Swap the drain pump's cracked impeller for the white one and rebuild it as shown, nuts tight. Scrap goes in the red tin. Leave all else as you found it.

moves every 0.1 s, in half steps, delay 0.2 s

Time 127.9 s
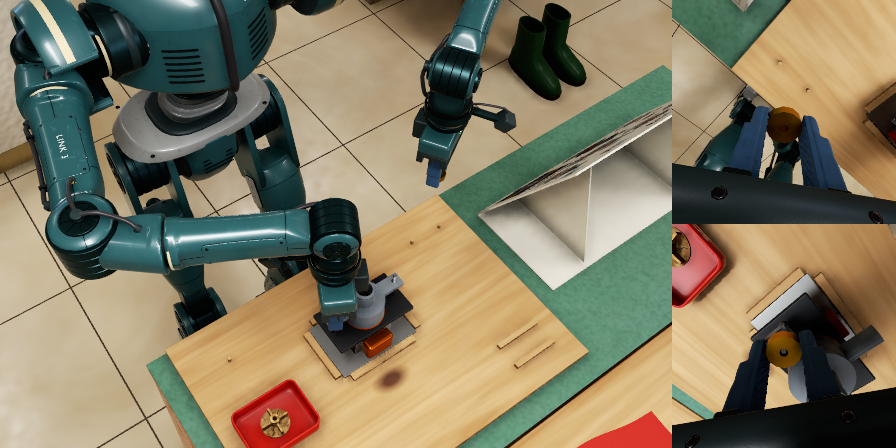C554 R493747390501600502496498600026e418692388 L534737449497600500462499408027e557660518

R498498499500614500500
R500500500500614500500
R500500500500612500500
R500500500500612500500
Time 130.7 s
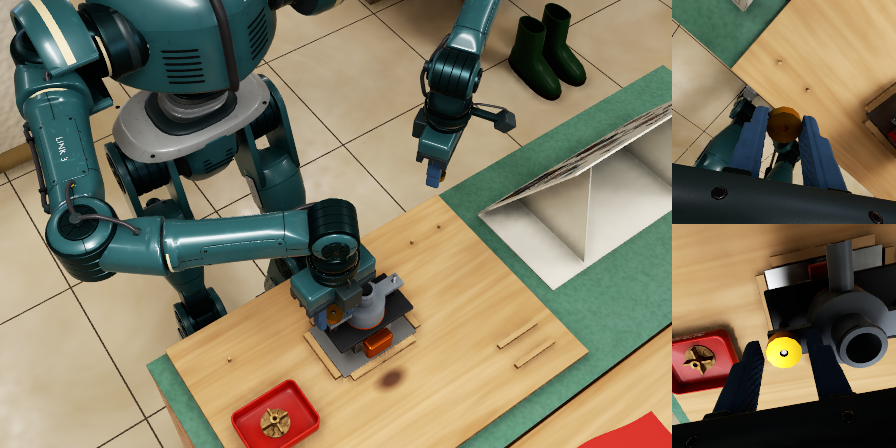C554 R493747390502600501573498568036e417693388 L534737449497600500462499408027e557660518

R500500500500394500500
R500498500500392500500
R500498500500392500500
R500500500500394500500
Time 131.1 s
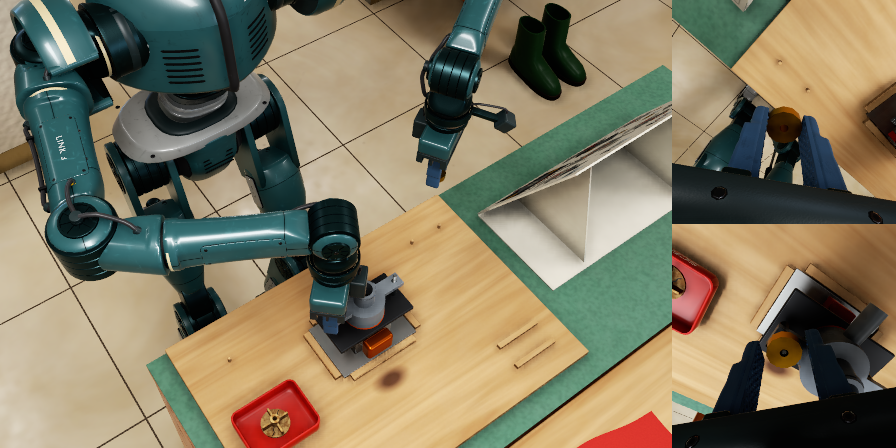C554 R493747390501600502503498600036e418692388 L534737449497600500462499408027e557660518

R500500500500394500500
R500500500500394500500
R500500500500392500500
R500500500500392500500
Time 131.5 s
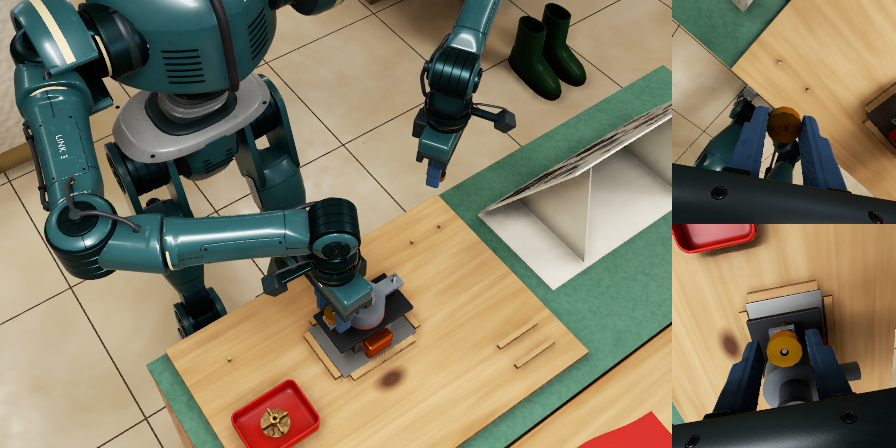C554 R493746390499600502431498572036e418692388 L534737449497600500462499408027e557660518

R500500500500394500500
R498500499500394500500
R498500499500394500500
R500500500500394500500
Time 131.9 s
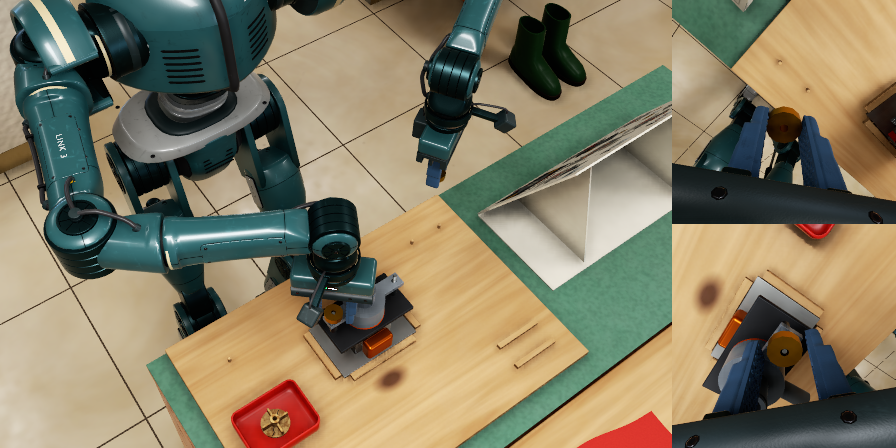C554 R493746390498600501400498501036e418691388 L534737449497600500462499408027e557660518

R500500500500394500500
R502500501500394500500
R500500500500392500500
R500500500500398500480
